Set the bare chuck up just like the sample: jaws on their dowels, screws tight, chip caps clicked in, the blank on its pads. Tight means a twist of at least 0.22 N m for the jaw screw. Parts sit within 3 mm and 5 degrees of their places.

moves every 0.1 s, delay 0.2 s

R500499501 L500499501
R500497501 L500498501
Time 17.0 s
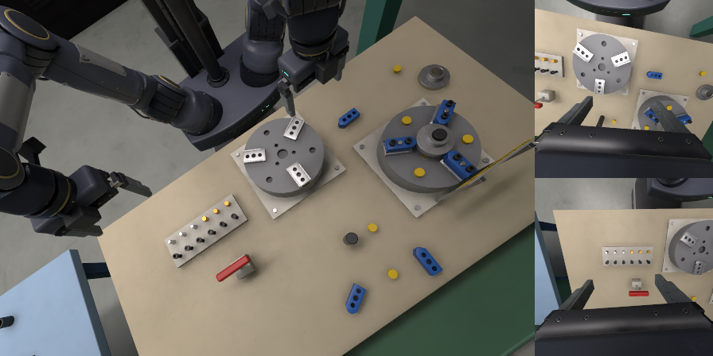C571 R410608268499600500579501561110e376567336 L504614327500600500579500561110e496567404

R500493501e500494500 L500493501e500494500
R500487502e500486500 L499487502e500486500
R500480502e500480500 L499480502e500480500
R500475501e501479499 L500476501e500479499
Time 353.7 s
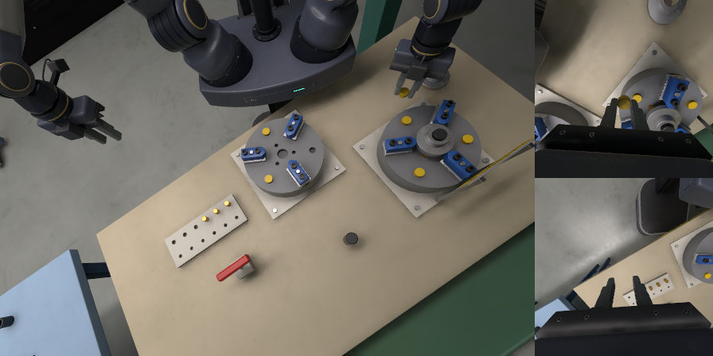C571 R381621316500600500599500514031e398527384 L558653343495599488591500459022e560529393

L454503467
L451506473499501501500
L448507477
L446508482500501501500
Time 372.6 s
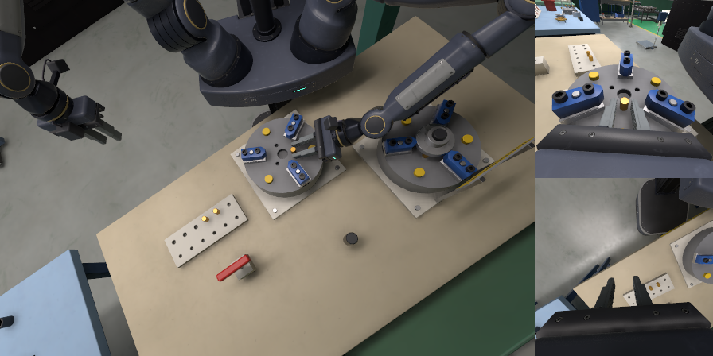C571 R381621316500600500599500514031e398527384 L489668320411546495494500600024e596594352

L487471492494504491500
L472482482489508484500
L461492475487511481500
L457498473487512480500e424455461
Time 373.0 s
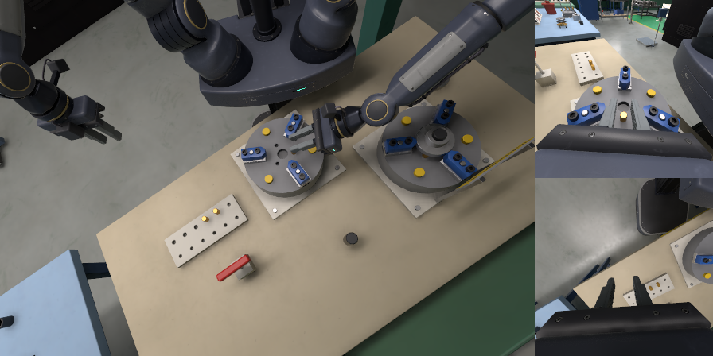C571 R382621316500600500599500513031e398527384 L485655318416553495498506600030e586573348

L456503473487513480500e417460468
L457504473488513480500e411466477
L458507474489514480500e410475484
L458512474490515479500e410487488
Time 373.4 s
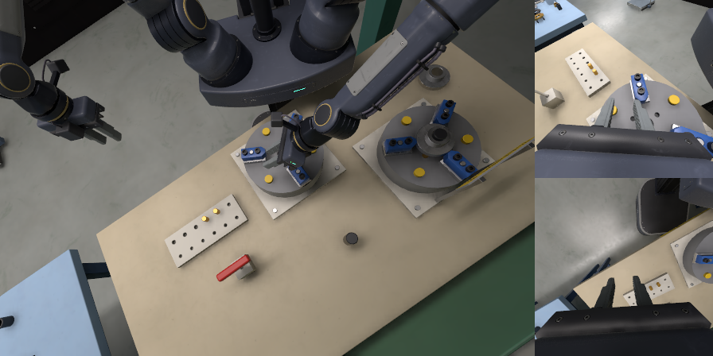C571 R381621316500600500599500514031e398527384 L468655307433574497520522595033e552556335

L458517474491517479500e412500491
L458518474492517479500e416511494
L459518474493518479500e421522496
L460518474495518480500
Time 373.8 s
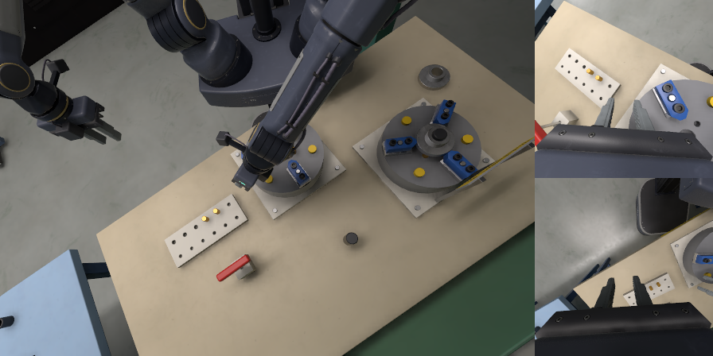C571 R381621316500600500599500514031e398526384 L450661295457590498548524584033e516555331

L462520475496518481500
L466520479497516483500
L473521483498514485500
L483527490499511488500
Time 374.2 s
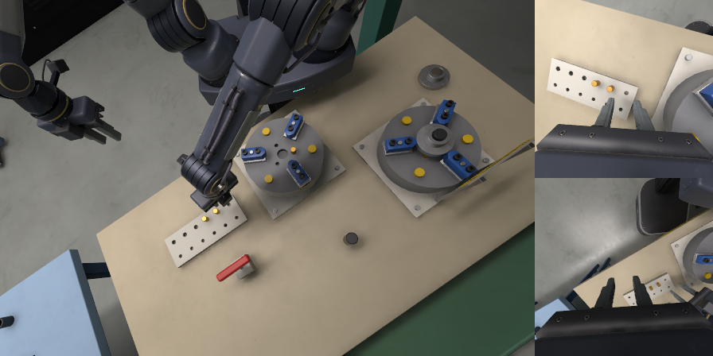C571 R381621316500600500599500513031e398527384 L433669284484599500573512567033e489572330

L493533496500508492500
L499529499
L501521500
L501510501
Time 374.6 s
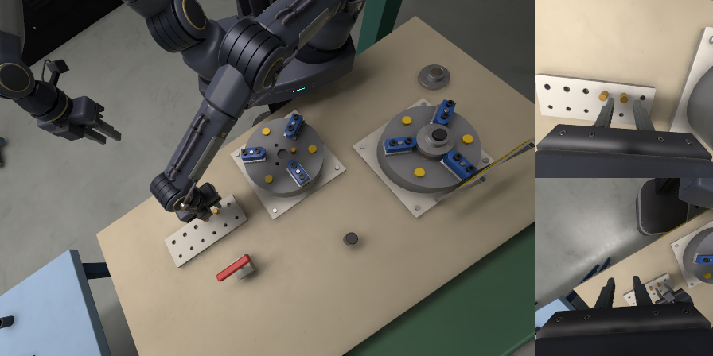C571 R381621316500600500599500513031e398527384 L427681280500600500583500556033e478591330

hold
hold
hold
hold
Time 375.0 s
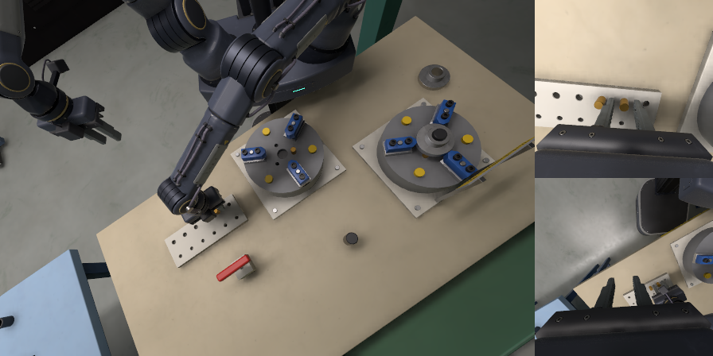C571 R381621316500600500599500513031e398527384 L427685280499600500583500556033e478592330

hold
hold
hold
L501499501500500500466
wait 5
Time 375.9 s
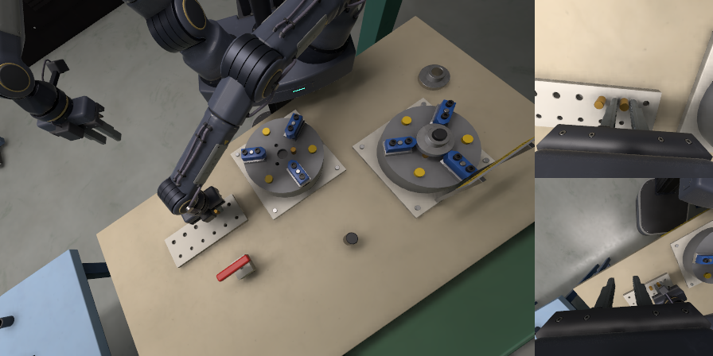C571 R381621316500600500599500514031e398527384 L427685280499600500583500556015e478592330

L501493502
L501481502
L507470505
L517465511
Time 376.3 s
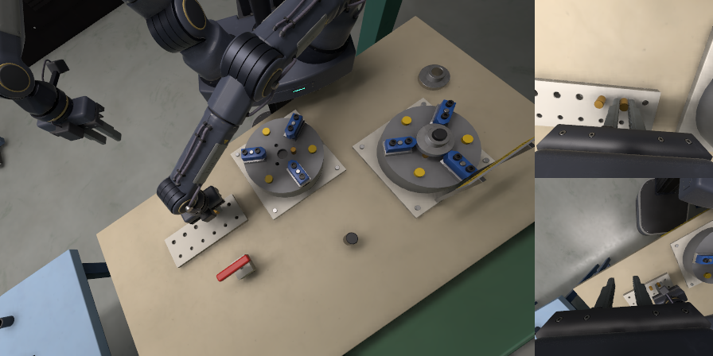C571 R381621316500600500599500514031e398527384 L427682280499600500583500556014e478590330

L530468519
L540475526
L545481531
L546483531500501499500
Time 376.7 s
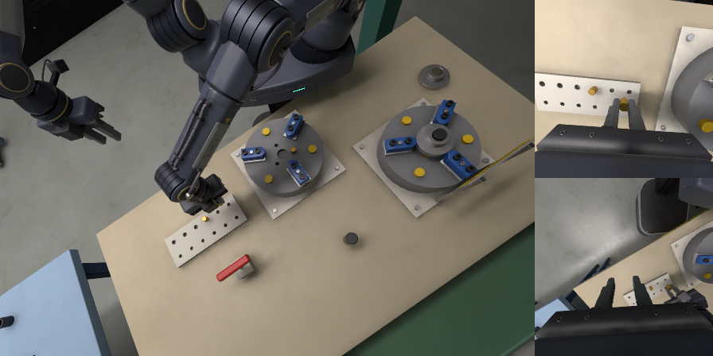C571 R381621316500600500599500514031e398527384 L438669287499600500583501556014e487569332

L547484531
L548484532e534465514
L547486531
L547487531
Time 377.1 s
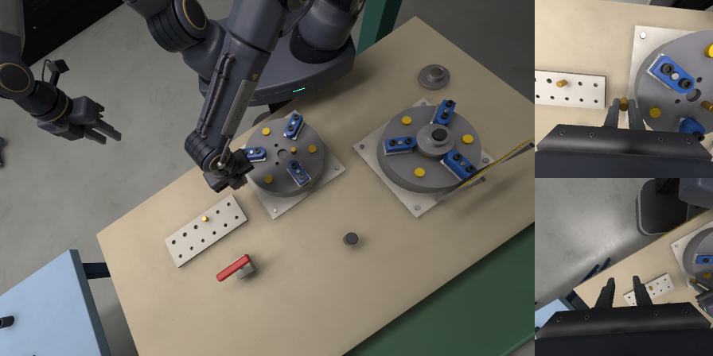C571 R381621316500600500599500514031e398527384 L457663300500600499583501555014e501551339

L544493529
L535503524501500499500
L524512516
L511517508
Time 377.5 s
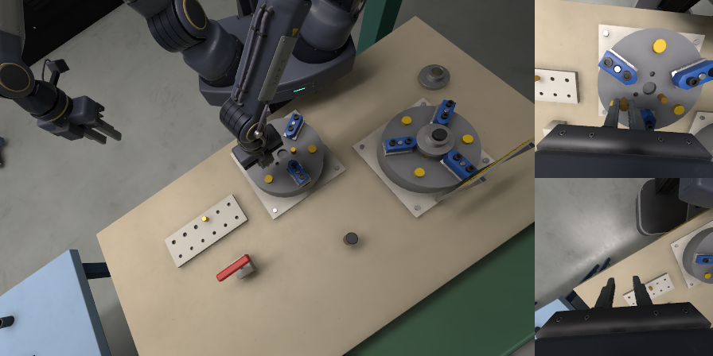C571 R381621316500600500599500514031e398527384 L474660311500600500583500555014e512542345

L503514503
L500506501
hold
L501499501
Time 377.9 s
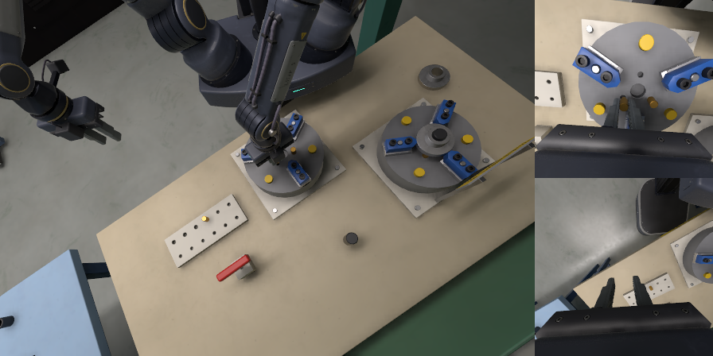C571 R381621316500600500599500513031e398527384 L477666313500600500583499555014e511544343

hold
L501500501
L500501500
L500502500
L500503501
L501504501
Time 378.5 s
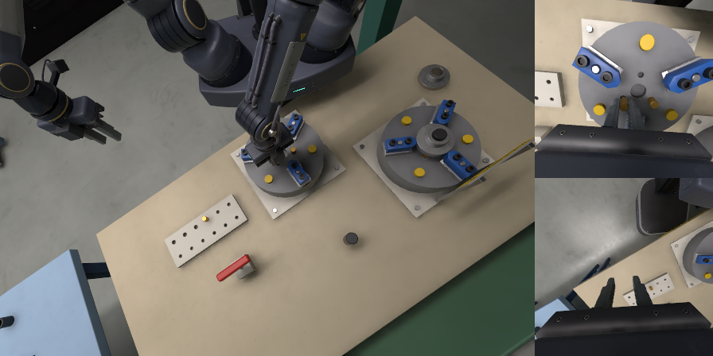C571 R381621316500600500599500514031e398527384 L477666312500600500583500555014e510544343

L501505501
L500505501
L500505501
L501505501
